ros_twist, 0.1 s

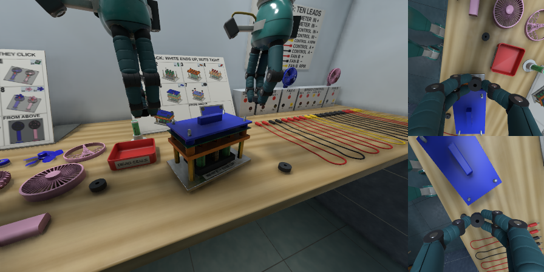R 479 -158 156, 0 0 -100, 100 -8 0, 15, tips 0 -16 145, 12 17 146, -12 16 145. L 425 67 154, 0 0 -100, 91 42 0, 17, tips 0 17 146, 12 -15 146, -12 -17 146. Head -6 25. Camera 195 -10 201, 90 -9 -42, -10 -99 0

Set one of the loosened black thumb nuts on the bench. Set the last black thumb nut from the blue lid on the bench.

right_twist: {linear: {x: 0.016, y: -0.054, z: -0.014}, angular: {x: 0.01, y: 0.02, z: -1.79}}
right_gripper: {position: 0.001}
right_thumb: {thumb_x: 0.000, thumb_y: 0.000, thumb_z: 0.000}
right_index: {index_x: 0.000, index_y: 0.000, index_z: 0.000}
right_middle: {middle_x: 0.000, middle_y: 0.000, middle_z: 0.000}
left_twist: {linear: {x: -0.065, y: 0.069, z: -0.054}, angular: {x: -0.01, y: 0.00, z: -1.76}}
left_gripper: {position: 0.002}
left_thumb: {thumb_x: 0.000, thumb_y: 0.000, thumb_z: 0.000}
left_index: {index_x: 0.000, index_y: 0.000, index_z: 0.000}
left_middle: {middle_x: 0.000, middle_y: 0.000, middle_z: 0.000}
head: {pan: 0.00, tilt: 0.00}
